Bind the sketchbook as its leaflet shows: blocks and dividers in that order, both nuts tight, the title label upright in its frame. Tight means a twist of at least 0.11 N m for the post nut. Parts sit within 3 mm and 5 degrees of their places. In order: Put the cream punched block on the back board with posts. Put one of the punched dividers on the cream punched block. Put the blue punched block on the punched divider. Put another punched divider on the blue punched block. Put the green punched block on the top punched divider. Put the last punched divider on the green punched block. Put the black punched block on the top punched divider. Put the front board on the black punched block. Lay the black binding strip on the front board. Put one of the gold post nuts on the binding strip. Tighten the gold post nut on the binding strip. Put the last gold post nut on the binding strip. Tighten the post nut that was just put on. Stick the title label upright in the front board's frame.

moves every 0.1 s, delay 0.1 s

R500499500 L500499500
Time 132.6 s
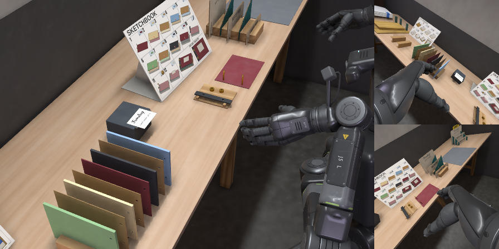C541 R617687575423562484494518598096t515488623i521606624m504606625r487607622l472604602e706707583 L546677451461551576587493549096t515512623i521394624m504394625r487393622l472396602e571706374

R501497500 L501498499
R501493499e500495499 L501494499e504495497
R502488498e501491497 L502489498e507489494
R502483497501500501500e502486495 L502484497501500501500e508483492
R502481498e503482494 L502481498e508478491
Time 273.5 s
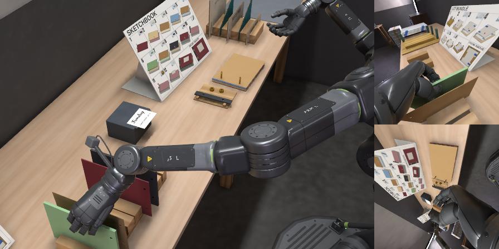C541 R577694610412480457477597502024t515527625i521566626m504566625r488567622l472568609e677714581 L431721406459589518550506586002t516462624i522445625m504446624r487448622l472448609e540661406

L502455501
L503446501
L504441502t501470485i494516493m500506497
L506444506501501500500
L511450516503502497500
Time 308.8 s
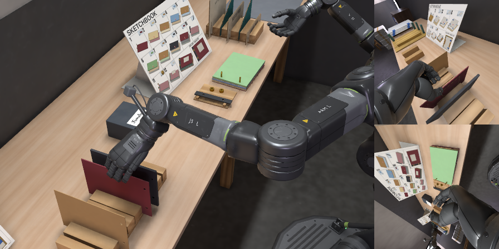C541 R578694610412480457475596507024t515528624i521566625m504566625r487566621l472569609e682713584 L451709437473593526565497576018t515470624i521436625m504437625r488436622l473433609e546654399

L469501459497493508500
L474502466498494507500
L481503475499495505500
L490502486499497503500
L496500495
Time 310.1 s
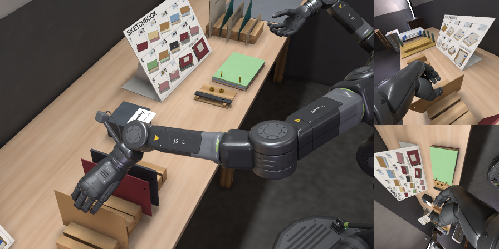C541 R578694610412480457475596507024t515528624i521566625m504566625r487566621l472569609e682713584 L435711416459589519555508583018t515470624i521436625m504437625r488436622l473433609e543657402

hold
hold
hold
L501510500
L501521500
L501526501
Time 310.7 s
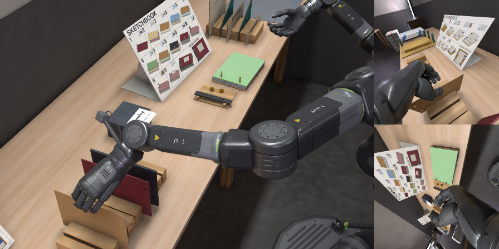C541 R578694610412480457475596507024t515528624i521566625m504566625r487566621l472569609e682713584 L435712417459589519555508583018t515470624i521436625m504437625r488436622l473433609e542657403

R501500501 L501522500t500498500i500502500m500503500r500503500l500503500
L500513499t500495500i500505500m500505500r500505500l500505500
L500504498m500505500r500505500
Lt500496500i500505500m500505500r500505500l500505500
Lt500496500i500505500m500505500r500505500l500505500
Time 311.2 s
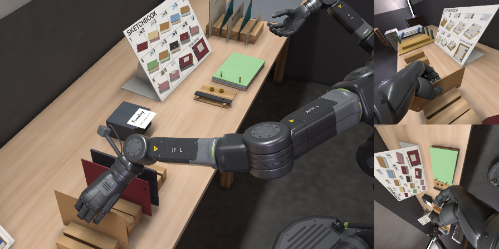C541 R578694610412480457475596507024t515528624i521566625m504566625r487566621l472569609e682713584 L434722416459589519555508583010t515466624i521440625m504441625r488440622l473438609e541659405

Lt500496500i500505500m500505500r500505500l500505500
Lt500496500i500505500m500505500r500505500l500505500
L501498500500500501500t500496500i500505500r500504500l500505500
Lt500499500i500501500m500501500r500504500l500504500
Lt501488495i499506497m501503498r500505500l500505500
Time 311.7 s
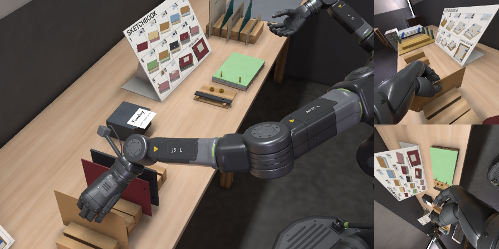C541 R578694610412480457475596507024t515528624i521566625m504566625r487566621l472569609e682713584 L434722416459589519555508583000t515462625i521446626m504448626r488448622l472445609e541659405

L501496500t503476489i499512494m501506496
L501485501t504469484i499517491m501508495
L503470502t503471486i499517492r501505497
L506455507501501499500t503472486r501506497
L510447513502502497500i503517493m500508496
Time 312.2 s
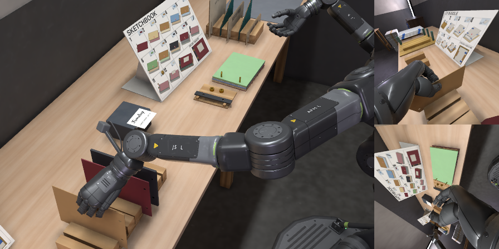C541 R578694610412480457475596507024t515528624i521566625m504566625r487566621l472569609e682713584 L434716416458589519555508583000t516458623i517447625m505449625r487452622l472450609e542658403

R502499500 L514447520503503496500i503518492r501503499
L517451526504504495500
L519453529505505494500
L521455532505505494500
L523463536506506493500t500473486r500501499
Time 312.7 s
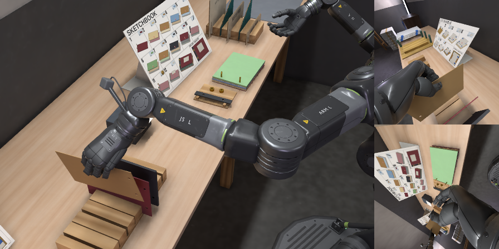C541 R578694610412480457475596507024t515528624i521566625m504566625r487566621l472569609e682713584 L442690427466590526560499580000t518457623i520446626m504450624r488454621l472450609e545654400

L526471541507507492500
L529483545507507491500
L531492548508507491500t499474486m501506497
L531499549508508490500
L531501548508508490500
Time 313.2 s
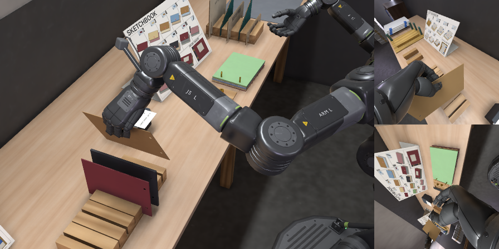C541 R578694610412480457475596507024t515528624i521566625m504566625r487566621l472569609e682713584 L456678449482590539567482572000t518457623i520446626m504450624r488454621l472450609e542655403

L531503549508507490500
L531502549508507490500
L532502550508508490500t498474487i499520491
L532502549508508491500
L531502548508507491500e490504515
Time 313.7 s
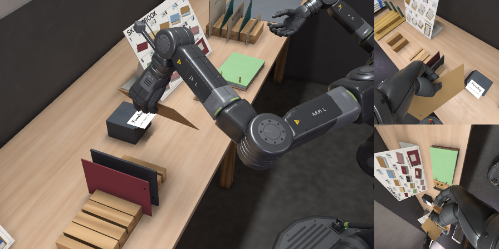C541 R578694610412480457475596507024t515528624i521566625m504566625r487566621l472569609e682713584 L472679474504585553571461559000t518457623i521446626m505450625r488454621l472450609e538657409

L531502547508507491500e490503517
L531502547508508490500t497473486i498518491m500507496e490503518
L532502548508508490500e490507521
L532501548508508491500e490507522
L531502548508507491500t498474487i502521490
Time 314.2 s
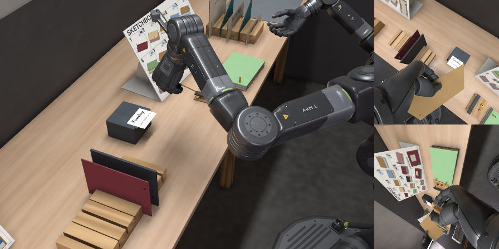C541 R578694610412480458475596507024t515528624i521566625m504566625r487566621l472569609e682713584 L489681500525574562569442542000t516457623i517446625m505450625r488454621l472450609e533660418

L531502548508507491500
L532503548508508491500
L532503547508508491500i499519491
L532502548507507491500
L531502548507507491500t497473486i498517491
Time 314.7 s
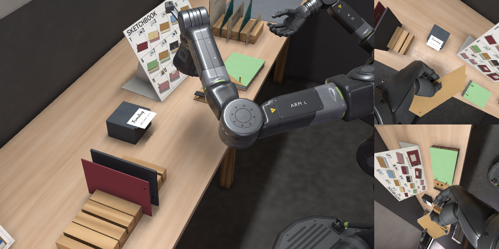C541 R578694610412480457475596507024t515528624i521566625m504566625r487566621l472569609e682713584 L506682525545560566563426524000t517458624i522447625m505449625r488453621l472450609e528665432

L532502549508507490500i496516493
L532503547508507490500
L532503548508507491500i500519491e499511534
L532503548508507491500t500474487i503522489e501511535
L532502548508507491500e503511538
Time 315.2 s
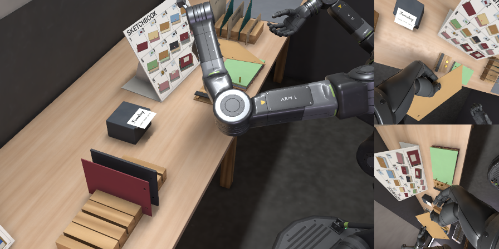C541 R578694610412480458475596507024t515528624i521566625m504566625r487566621l472569609e682713584 L523683551563542566551414506000t514458623i516446625m504449625r488453621l472450609e527671450

L532502548508508491500
L531503547508507492500i499518491
L525502538506505493500
L518501526504503495500i498516492
L510499513503502498500i497514493
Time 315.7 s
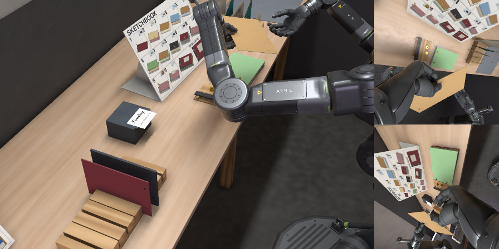C541 R578694610412480458475596507024t515528624i521566625m504566625r487566621l472569609e682713584 L538685575576523561537408489000t515459624i523448625m505449625r488451622l472450609e530677469

L505499504
L501499500i495513495r501506497
Li496514493
Lt500473486i497516492
L501499500500500499500i498519491r501503498
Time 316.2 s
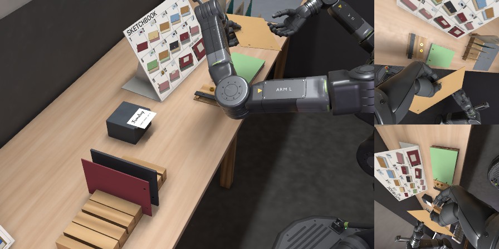C541 R578694610412480457475596507024t515528624i521566625m504566625r487566621l472569609e682713584 L541685578577520561535407486000t515459624i522446626m505449625r488452622l472450609e531678473

hold
L501499499500500500500i497517492
Lt501472486i496515493m500507497
hold
hold
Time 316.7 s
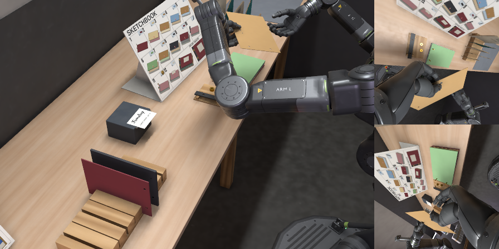C541 R578694610412480457475596507024t515528624i521566625m504566625r487566621l472569609e682713584 L541685578577519561534407486000t515459624i523448625m504449625r488451622l472450609e531678473

Li500519491
L501499498
hold
hold
hold
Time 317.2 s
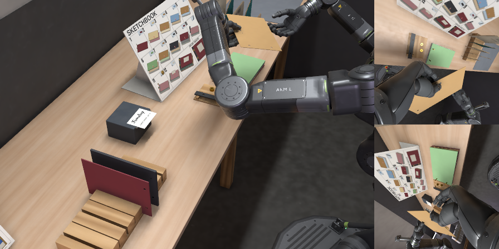C541 R578694610412480457475596507024t515528624i521566625m504566625r487566621l472569609e682713584 L541685578577519561534407486000t514459623i520447625m504449625r488452621l472450609e531679472

R493494494504501501500
R486489489507502501500l500499500
R482489487506502501500
R483492489503502501500t500501500i500499500m500499500r500499500 Lt503473486i499518491r500503499
R485495491
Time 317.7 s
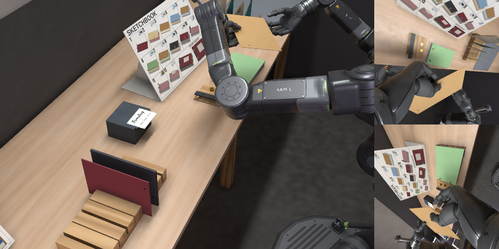C541 R572691607411482458474595515024t515528624i521566625m504566625r487566621l472568609e680713583 L541685578577519561534407486000t514459623i520447625m504449625r488452621l472450609e531679472

R487496493t500503500i500497500m500498500r500498500l500497500
R492498496t500505500i500495500m500495500r500495500l500495500
R497500498i500495500l500495500 Lt503473487i498517492r501504498
Rt500505500i500495500m500495500r500495500l500495500
Rt500504500i500495500m500495500r500495500l500495500
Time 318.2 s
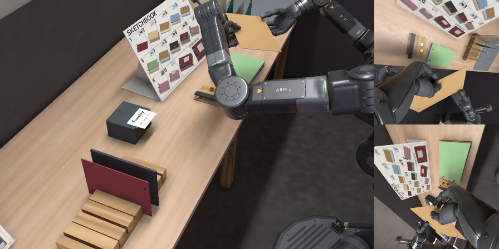C541 R567690604411482459473595515013t515533624i521561625m504561625r487561621l472563609e676712583 L541685578577519561534407486000t515459623i522448625m504449625r487451622l472450609e531679472

Rt500504500i500495500m500495500r500495500l500495500
Rt500504500i500494500m500495500r500495500l501495500 Li497516492
Rt500505500i500494500m500495500r500495500l501495500
Rt500505500i500495500m500495500r500495500l500495500
Rt500502500i500498499m500498500r500496500 Lt501479491i497512495m500505497
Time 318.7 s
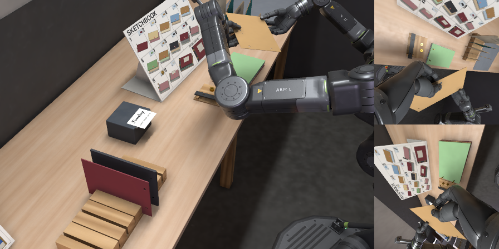C541 R567690604411482459473595515000t515538625i521553626m504553625r487554622l473555609e676712583 L541685578577519561534407486000t515459624i523448625m504449625r487451622l472450609e531679472

Rt501512495i499492496m500498498r500495500l500495500 Lt500493497i499504498m500502499r500501499
Rt503523489i499486493m500496496 Lt500501500i501500500m500499500r500499500l500499500
Rt504533483i499484492m500494496 Lt500501500i501499500m500499500r500498500l500498500
Rt504531484r501495498 Lt500501500i501498500m500498500r500498500l500497500
Rt504530485i499481491m501493497r502493497 Lt500501500i500498500m500497500r500497500l500497500
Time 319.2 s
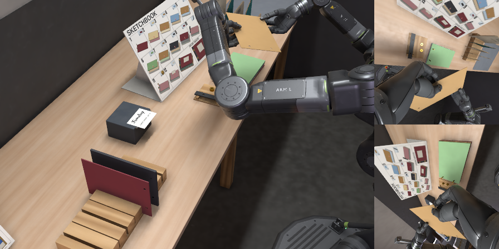C541 R567690604411482459474595515000t515541624i519552626m504551624r487550622l472549609e676712583 L541685578577519561534407486000t515462624i523446625m504448625r487450622l473449609e531679472

Rt504529486 Lt500505500i500494500m500493500r500493500l500494500
Ri501480491r501496498 Lt500511500i499490500m500489500r500487500l500486500
Lt500509500i499492500l500488500
Lt500504500i499496500l500491500
Li499499500l500497500
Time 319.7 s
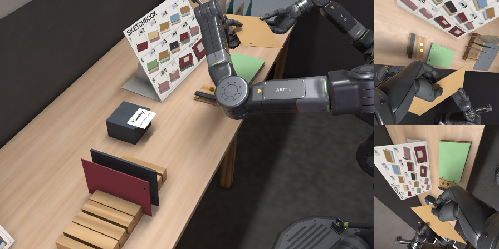C541 R567690604411482459474595515000t516541624i521553626m505551624r487548622l472549609e676712583 L541685578577519561534407486020t515471624i522436625m504437625r487437622l473435609e531679472

hold
R502499500 L500499498t500501500i499499500m500499500r500498500l500499500
R505500501 L495497494
R508502503500501500500 L490496490t500502500i500498500m500498500l500498500
R509508508500504499500 L487495488
R509515513501507497500 L488496489
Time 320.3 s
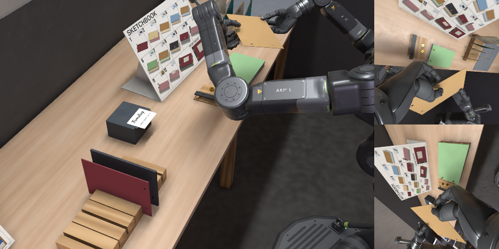C541 R568691605411482459474595516000t516541624i521553626m505551624r487548622l472549609e677712583 L539684577577519561534407486022t515472624i521435625m504435625r487434622l473433609e530678471

R510524519501511496500e510509494 L497502495498501502500
R511530523500514496500 L508509501497503504500
R512533525500515495500 L519517507495505505500
R512533526501515495500 L525523509493506507500
R512533525501515495500t501529485m500495498r501496498 L528526510492506508500
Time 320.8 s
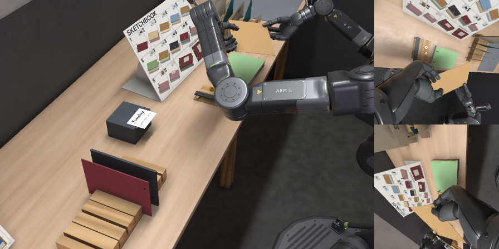C541 R573704616403489478484597521000t516541624i521553626m505551624r487548622l472549609e683717580 L538688574578525557538408488024t515473624i521434625m504434625r487434622l473431609e530678471

R512533525501516495500 L527525510492506508500
R511533525500516495500e502509490 L527526509492506508500
R511533524500515495500e499508490 L526526509492506508500e507498520
R510532524501515495500 L526525509492506508500
R510531524501515495500 L526524510492506508500
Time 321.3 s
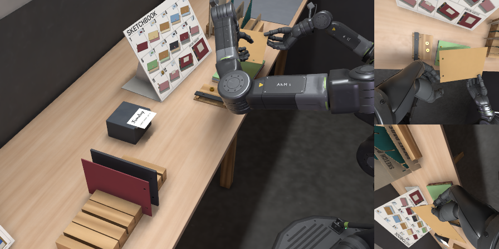C541 R578723631400498505499597524000t516541624i522553626m505551624r487548622l472549609e686721576 L552703579579544543550413497024t515473624i521434625m504434625r487434622l473431609e533679481

R508524518500512496500 L527527510492507508500
R506514511500508498500 L526525509493506508500
R503507505500504499500 L522521507494505507500
L517515505495504505500
R500499499 L509508502497502503500
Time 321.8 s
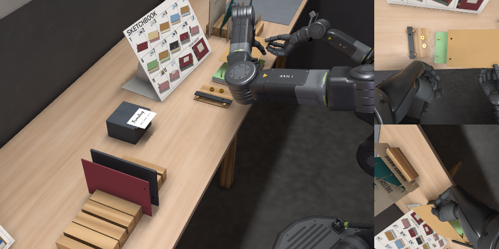C541 R582734640403504522509597524000t516541624i522553626m505551624r487548622l472549609e685722573 L564716584576558529560420501024t515473624i521434625m504434625r487434622l473431609e539680492

L504503500
L501500499
hold
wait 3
Rt500528485r501495497
hold
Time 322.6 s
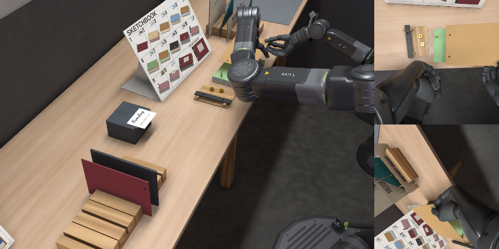C541 R582734640403504522510597524000t516541624i522553626m505551624r487548622l472549609e685722573 L568720585575562524563422503024t515473624i521434625m504434625r487434622l473431609e541680495

hold
hold
R498500494500501500500
R495500488
R493501482500501500500
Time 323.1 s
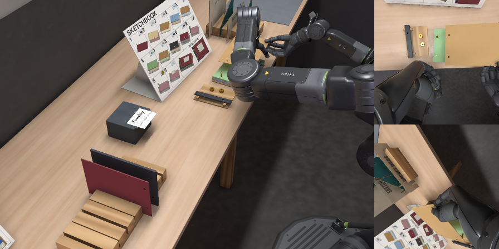C541 R581735639403504523510597524000t516541624i521552626m505551624r487547621l472549609e685723573 L568720585575562524563422503024t515473624i521434625m504434625r487434622l473431609e541680495

R492502480500501500500
R491505479500501500500
R492507482499502500500
R494507487
R497505492
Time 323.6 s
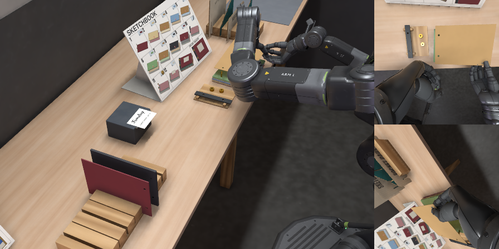C541 R577737630403505525511597523000t516541624i521552626m505551624r487547621l472549609e683726567 L568720585575562524563422503024t515473624i521434625m504434625r487434622l473431609e541680495

R500503496
R500501498
hold
Rt499528486i498479490
hold
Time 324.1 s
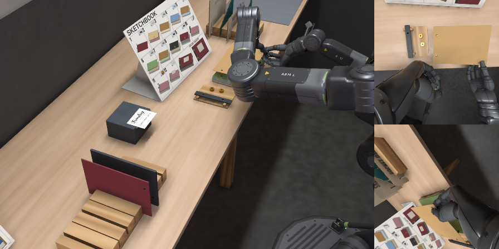C541 R576739629403505526511597523000t516541624i521552626m505551624r487547621l472549609e682727566 L568720585575562524563422503024t515473624i521434625m504434625r487434622l473431609e541680495

hold
hold
R501499499
R501501498
R501502498
R500503499
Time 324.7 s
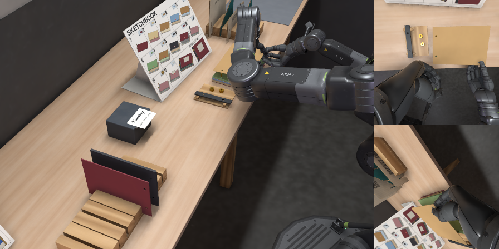C541 R576740628403505526511597523000t515541624i520552626m505551624r487547621l472549609e682727566 L568720585575562524563422503024t515473624i521434625m504434625r487434622l473431609e541680495

R500503499
R500502499
R501502499
R501502499
R501502499
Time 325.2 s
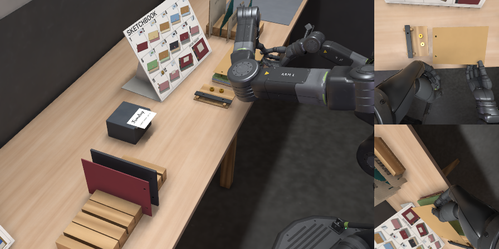C541 R576741628403505526511597523000t515541624i520552626m505551624r487547621l472549609e682727565 L568720585575562524563422503024t515473624i521434625m504434625r487434622l473431609e541680495

hold
hold
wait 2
R500495499r501497499
R500492499
R500490499
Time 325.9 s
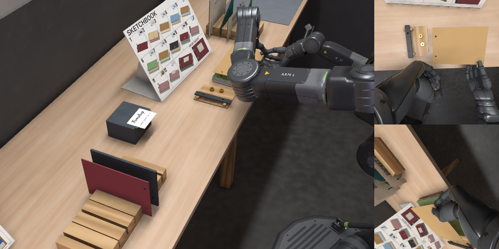C541 R576741628403505526511597523000t515541624i520552626m505551624r487547621l472549609e683727565 L568720585575562524563422503024t515473624i521434625m504434625r487434622l473431609e541680495

R501491500
R501493500
hold
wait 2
Rt499527487r501495498
hold
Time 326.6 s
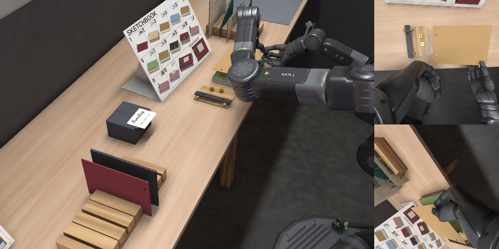C541 R576739629403505526511597523000t515541624i520552626m505551624r488548622l472549609e682727566 L568720585575562524563422503024t515473624i521434625m504434625r487434622l473431609e541680495

hold
R501500499
R501501499500501500500
R501502499e497502496
R500502499
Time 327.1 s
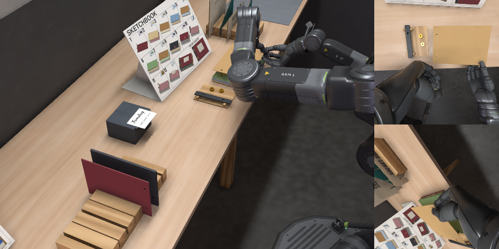C541 R577739629404505526511597523000t515541624i520552626m505550624r488547622l472549609e682727566 L568720585575562524563422503024t515473624i521434625m504434625r487434622l473431609e541680495

R500503499
R501502500
R501502499
R501502499
R500503499
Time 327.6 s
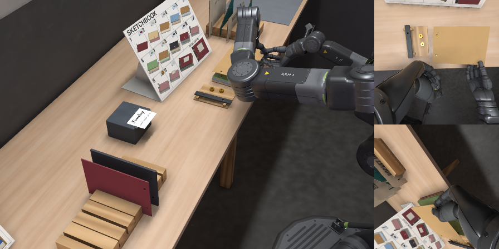C541 R577741628404505526511597523000t515541624i520552626m505550624r488547622l472549609e682728565 L568720585575562524563422503024t515473624i521434625m504434625r487434622l473431609e541680495

R500503499
hold
hold
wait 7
R500500499504500498500
R499500498507500496500t499521491i500484493m500496498r501497498 L499499497500500501500
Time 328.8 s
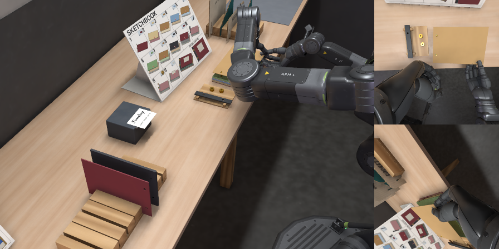C541 R576743628404505526511597523000t515541624i520552626m505550624r488547622l472549609e682728564 L568720585575562524563422503024t515473624i521434625m504434625r487434622l473431609e541680495

R499499498504500496500t499507497i500494498m500499499r500499499 L491498487499498503500
R500498498498500497500t500499500i499500500m500501500r500501500l500501500 L481496476498495505500
R499498499492500495500t499499500i499501500m500502500r500502500l500502500 L472495465498492507500t500496500i500502500m500501500
R499499500489500493500t499499500i499502500m500502500r500502500l500503500 L467494460498491508500t500499500i500501500l500501500e481493464
R498499501487500491500t499498500i500503500m500503500r500503500l500503500e487487518 L466495458498491508500t500496500i500502500m500502500e482490461
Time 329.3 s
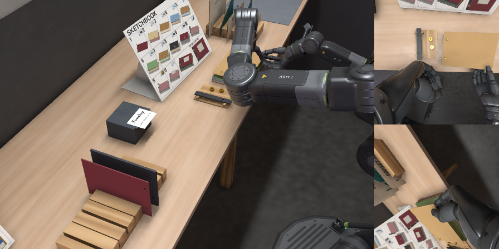C541 R576743628404510527517595525000t516539624i520553626m504551624r488548622l472550609e680727566 L562719578570566527567426507024t515473624i521434625m504434625r487434622l473431609e536679487

R500500501486501491500t500495500i499508500m500506501r500507500l499507500e490483522 L466495458497492509500t500500501i500501500m500501500r500501500
R502500501487501492500t500494500i501507499m500509501r500507500l500511500 L466494458497491509500t500501500i499500500
R505502499488500493500t500496500i501504499m500509501r500508500l501507500 L466494458497491508500i499500500
R508503496491500494500t500499500m499510502r500507500l501505500 L467495458497491508500i500499500
R511503495494500496500m499510503l500502500 L467495459497491509500i501500500l500501500
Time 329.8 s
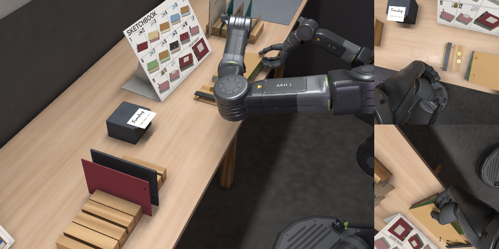C541 R576744628407531522532595501011t515533624i520561625m505556623r488557621l472561609e675720574 L541717555552578535576439523021t515471624i520435625m504435625r487435622l473432609e528675466

R512501495496500497500 L468495460497491509500
R513499494496500497500t500499500i501501500r500502500l500502500 L467495459497491509500r500501500
R513486493m500498500 L467494459497491509500t500496499i500502499m500501499
R512473492499500501500t500498500i500502500r500502500l500502500 L467494459497491509500t500499500i500501500m500501500
R508464492500495505500t500498500i500501500 L468495459497491508500t500496500i499502500e502488468
